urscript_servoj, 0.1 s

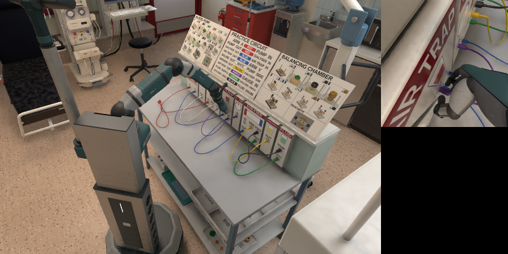R joints 42 56 78 23 111, 602 -445 986, 76 8 -65, -51 -54 -67, 16, tips 17 26 106, 17 71 107, 7 43 70. Torso joints 772. Base. Camera -826 -526 1978, 75 16 -64, 21 -98 0
servoj([0.7248, 0.9852, 1.3549, 0.3938, 1.9384])
rq_move(212)
set_thumb([0.017, 0.026, 0.106])
set_index([0.017, 0.071, 0.107])
set_middle([0.007, 0.043, 0.070])
set_torso([0.772])
set_base([0.000, 0.000, 0.0000])

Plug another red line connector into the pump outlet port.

rq_move(215)
set_index([0.016, 0.069, 0.107])
set_middle([0.007, 0.044, 0.074])
set_base([0.000, 0.000, -0.0003])
